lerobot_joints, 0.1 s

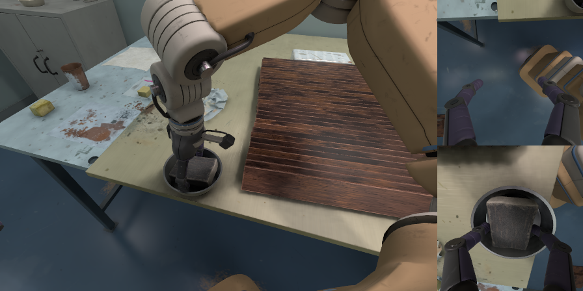R joints 129 10 -112 107 -67 20 50, 395 -123 809, 11 -2 -99, -70 71 -9, 71, tips 0 -44 146, 0 44 146. L joints 136 37 -96 112 -84 31 -146, 388 212 928, 14 -15 -98, -71 -71 1, 100, tips 0 58 146, 0 -58 147. Torso joints 310. Camera 118 -38 1179, 61 -34 -72, -48 -88 0
{"right_j1.pos": 128.7, "right_j2.pos": 9.8, "right_j3.pos": -112.3, "right_j4.pos": 106.7, "right_j5.pos": -67.3, "right_j6.pos": 20.2, "right_j7.pos": 50.5, "right_grip.pos": 56, "right_thumb_x.pos": 0.0, "right_thumb_y.pos": -43.5, "right_thumb_z.pos": 145.8, "right_index_x.pos": 0.0, "right_index_y.pos": 43.8, "right_index_z.pos": 146.3, "left_j1.pos": 136.2, "left_j2.pos": 36.8, "left_j3.pos": -95.9, "left_j4.pos": 112.1, "left_j5.pos": -83.8, "left_j6.pos": 30.5, "left_j7.pos": -146.4, "left_grip.pos": 79, "left_thumb_x.pos": 0.0, "left_thumb_y.pos": 58.3, "left_thumb_z.pos": 146.4, "left_index_x.pos": 0.0, "left_index_y.pos": -57.8, "left_index_z.pos": 146.7, "t1.pos": 310.3}

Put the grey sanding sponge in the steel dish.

{"right_j1.pos": 128.7, "right_j2.pos": 9.8, "right_j3.pos": -112.3, "right_j4.pos": 106.7, "right_j5.pos": -67.3, "right_j6.pos": 20.1, "right_j7.pos": 50.5, "right_grip.pos": 59, "right_thumb_x.pos": 0.0, "right_thumb_y.pos": -44.4, "right_thumb_z.pos": 145.6, "right_index_x.pos": 0.0, "right_index_y.pos": 46.6, "right_index_z.pos": 146.3, "left_j1.pos": 136.2, "left_j2.pos": 36.8, "left_j3.pos": -95.9, "left_j4.pos": 112.1, "left_j5.pos": -83.8, "left_j6.pos": 30.5, "left_j7.pos": -146.4, "left_grip.pos": 79, "left_thumb_x.pos": 0.0, "left_thumb_y.pos": 58.9, "left_thumb_z.pos": 146.0, "left_index_x.pos": 0.0, "left_index_y.pos": -57.6, "left_index_z.pos": 146.9, "t1.pos": 310.3}
